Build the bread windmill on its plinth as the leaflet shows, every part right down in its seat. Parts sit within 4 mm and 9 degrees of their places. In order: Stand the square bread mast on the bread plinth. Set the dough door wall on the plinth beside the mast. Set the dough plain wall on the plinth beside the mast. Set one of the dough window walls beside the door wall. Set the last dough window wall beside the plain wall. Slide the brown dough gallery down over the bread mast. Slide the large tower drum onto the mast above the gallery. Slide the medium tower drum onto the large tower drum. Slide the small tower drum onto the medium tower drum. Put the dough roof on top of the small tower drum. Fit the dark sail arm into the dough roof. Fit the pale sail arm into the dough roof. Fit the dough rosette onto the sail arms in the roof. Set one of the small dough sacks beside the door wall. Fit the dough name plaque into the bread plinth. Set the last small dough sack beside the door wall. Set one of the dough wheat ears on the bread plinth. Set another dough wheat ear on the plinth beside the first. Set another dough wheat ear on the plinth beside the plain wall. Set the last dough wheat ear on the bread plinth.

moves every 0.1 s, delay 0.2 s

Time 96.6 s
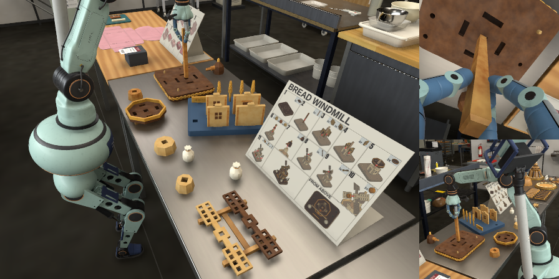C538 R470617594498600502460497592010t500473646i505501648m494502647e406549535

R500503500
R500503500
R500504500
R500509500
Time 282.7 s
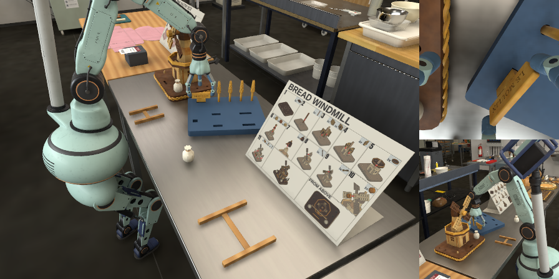C538 R490656541502600501505501400100t500437647i549528649m452527650e418546523

hold
hold
R486496494500497500500
R470491489500493500500
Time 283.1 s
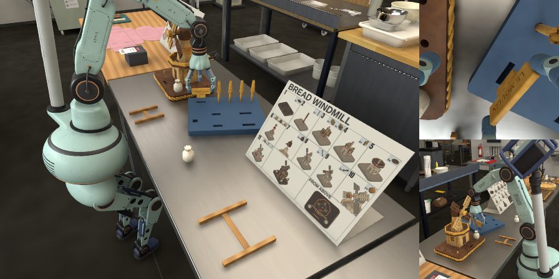C538 R490652541502600501505501400099t500437647i548528649m452527650e416545522

R457485489500489500500
R450482493500485500500
R447479500499479500500
R446478508499474501500
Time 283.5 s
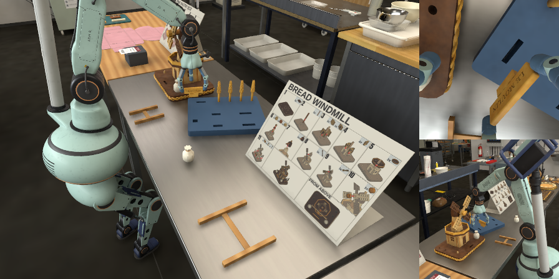C538 R479648538503600501515501401099t500437647i548528649m453527650e405541519

R447478516499470501500
R450480522500466501500
R456484527500464501500
R462488530500462501500
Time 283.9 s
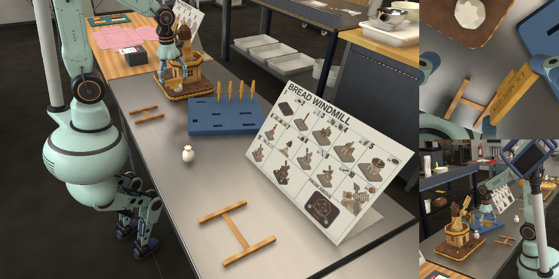C538 R455639541503600501550499414099t500437647i548528649m453527650e382537510

R470493532500462501500
R475498533500462501500
R483505533500462501500
R490512533500462501500
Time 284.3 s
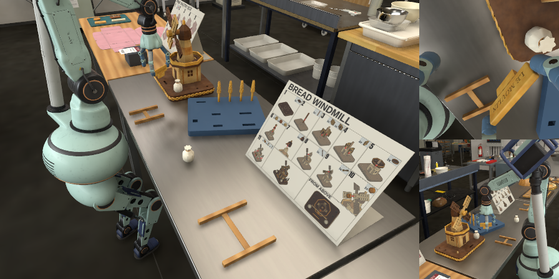C538 R438634553503600502589498454099t500437647i548528649m453527650e377537500

R497522533500463501500
R504529532500465501500
R510531526500472501500
R513530518501481500500
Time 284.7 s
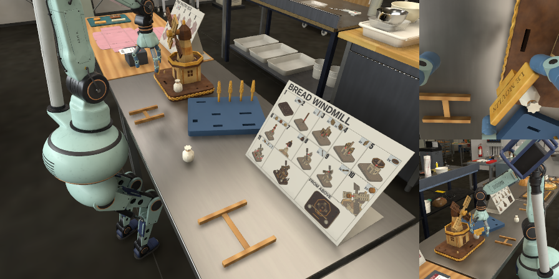C538 R433639567502600502600498509099t500437647i548528649m453527650e386537504

R511526510501489500500
R507520505501494500500
R503511502
hold
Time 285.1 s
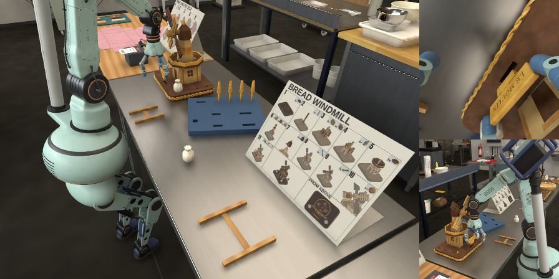C538 R438652575500600502592499539099t500437647i548528649m453527650e396539517

hold
R500500500
hold
R500502500500500499500
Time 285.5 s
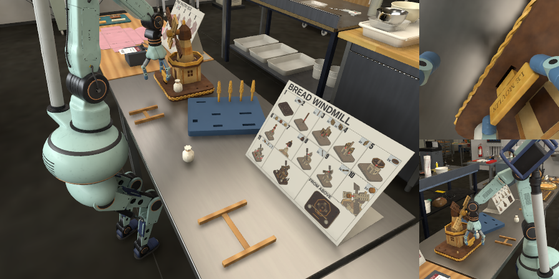C538 R439654576501600503591498541099t500437647i548528649m453527650e397539519

R499503500
R499503500
R500503500
R500503500
R500504500
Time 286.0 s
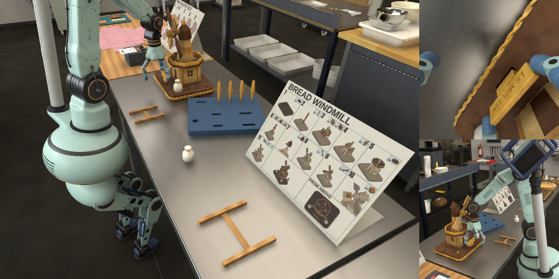C538 R439655576501600503591498541099t500437647i548528649m453527650e397539519

R500508500
R500511500
R500509501
R500505500
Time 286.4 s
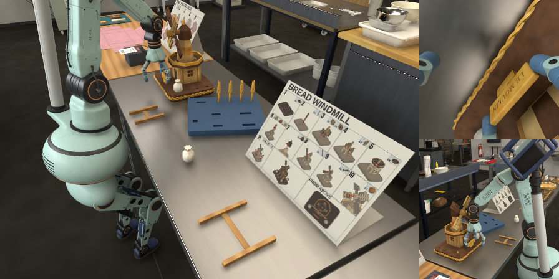C538 R438658576501600503591498541099t500437647i548528649m453527650e398539521

hold
hold
hold
Rt500498500i504502500m496502500
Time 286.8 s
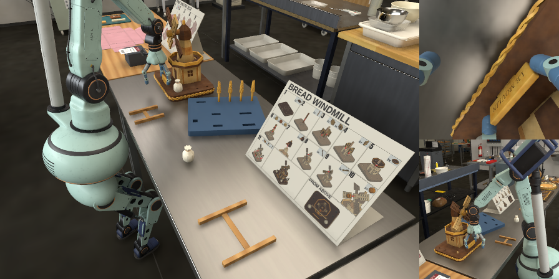C538 R439660576501600503591498541099t500437647i548528649m453527650e399540522

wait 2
Rt500499500i503501499m498501499
Rt500499500i501501499
Ri501501499m499501499
Ri501501499m499501499
Rt500501500m499501499
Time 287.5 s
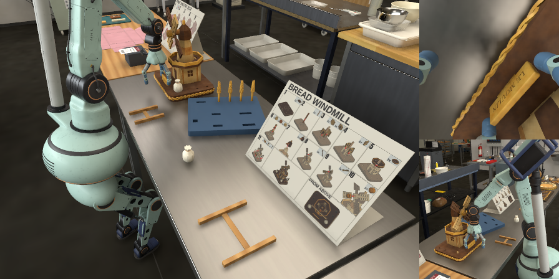C538 R439660576501600503591498541107t500435647i552530649m449529649e399540522

Ri501501499m499501499
Ri501501499
Rm499500499
Ri502500499m499500499
Rt500501500i502500499m497501499
R500498500
R500495500
R502488495499501500500
R504482488
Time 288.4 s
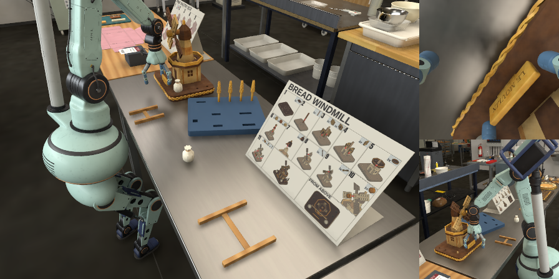C538 R439660576501600503591498541110t500436647i555531647m446531647e399540522

R509483474498501501500
R513487459496501501500
R517490448496501501500
R519493443496501501500
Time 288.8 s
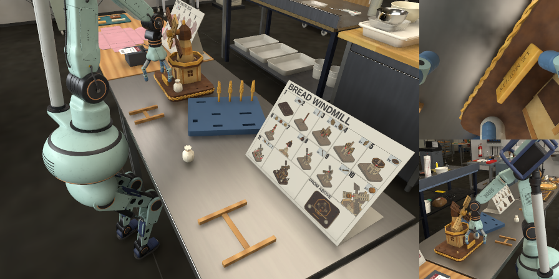C538 R441654570501600501592499540111t500436647i555531646m445531647e395538517

R519496441495501500500
R519498441495501500500
R519499440495501500500
R520500440495500500500
